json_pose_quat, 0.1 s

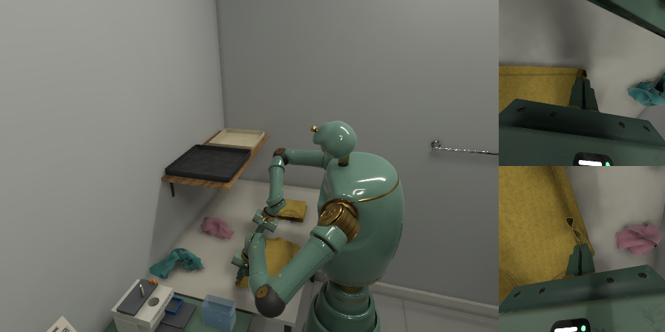R 430 -29 84, 43 6 -90, 90 -2 43, 3. L 438 199 40, 35 0 -94, 94 0 35, 2. Base. Camera 78 1090 1010, 29 -85 -43, -95 -30 -3
{"right": {"position": [0.430, -0.029, 0.084], "rotation": [0.134, 0.691, 0.688, 0.177], "gripper": 0.003}, "left": {"position": [0.438, 0.199, 0.040], "rotation": [0.128, 0.696, 0.696, 0.126], "gripper": 0.002}, "base": [0.000, 0.000, 0.000]}

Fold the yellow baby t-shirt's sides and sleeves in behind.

{"right": {"position": [0.412, -0.029, 0.077], "rotation": [0.150, 0.687, 0.686, 0.187], "gripper": 0.005}, "left": {"position": [0.432, 0.199, 0.038], "rotation": [0.143, 0.693, 0.692, 0.144]}}
